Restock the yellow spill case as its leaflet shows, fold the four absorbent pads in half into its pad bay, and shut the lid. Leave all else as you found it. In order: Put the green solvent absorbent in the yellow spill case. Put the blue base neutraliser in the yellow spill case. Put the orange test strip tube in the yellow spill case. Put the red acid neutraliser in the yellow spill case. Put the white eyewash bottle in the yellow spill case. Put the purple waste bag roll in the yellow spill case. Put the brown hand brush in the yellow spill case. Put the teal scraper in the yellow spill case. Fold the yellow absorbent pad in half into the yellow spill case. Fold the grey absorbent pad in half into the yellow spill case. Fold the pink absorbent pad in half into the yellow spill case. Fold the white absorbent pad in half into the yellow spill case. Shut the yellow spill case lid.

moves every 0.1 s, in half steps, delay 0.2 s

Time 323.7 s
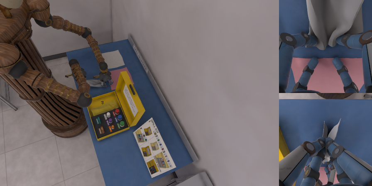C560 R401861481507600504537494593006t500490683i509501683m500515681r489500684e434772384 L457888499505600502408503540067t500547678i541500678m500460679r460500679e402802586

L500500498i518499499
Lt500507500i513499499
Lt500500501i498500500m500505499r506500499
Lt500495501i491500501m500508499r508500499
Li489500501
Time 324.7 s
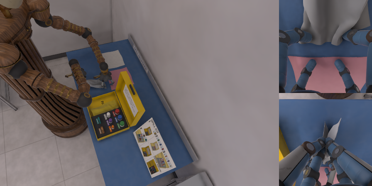C560 R401861481507600504537494593006t500490683i509501683m500515681r489500684e434772384 L458888498505600502408503540089t500562678i553500678m500453678r453500678e402802586

L496494504488500493500t500497500r502500500
L496496502488500495500i498500500m500502500
L496496502t500494500i503500500m500492501r491500501
L496498500t500498501i502500501m500493501r493500501
L496500500t500496501
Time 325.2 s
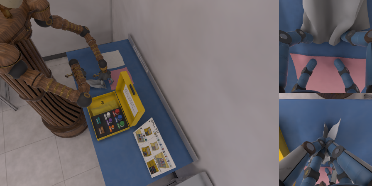C560 R401861481507600504537494593006t500490683i509501683m500515681r489500684e434772384 L457887499508599492408511539083t500558678i550500678m500455678r456500678e396803591

L494500500498500498500t500496500i498500500m500500501r500500501
L492500499t500499500i499500500m500500501r500501500
L494500500t500497499i494500499m500506499r506500499
L494500502t500497500i497500500m500503500r503500500
L494500502t500496500i496500500m500504499r504500500
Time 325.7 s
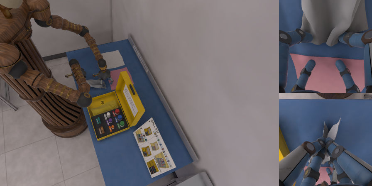C560 R401861481507600504537494593006t500490683i509501683m500515681r489500684e434772384 L456887499509599491409512539083t500552679i551500679m500449679r449500679e394803592

L494500500498500498500t500496500m500502500e500496506
L494500500t500496500i496500500m500504500r503500500
L494500500t500496500m500503500r503500500
L496500500t500496500i496500500m500504500r504500500
L496500500498500498500t500496500
